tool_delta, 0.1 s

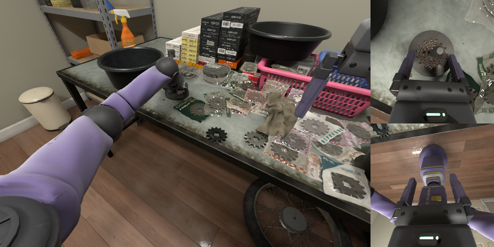R 184 116 134, 0 100 0, 83 0 -55, 68. L -35 305 523, 8 74 66, 99 0 -12, 68. Camera 329, 0 68 73, 100 0 0

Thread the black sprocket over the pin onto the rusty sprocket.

R500500500500500500500 L502500489
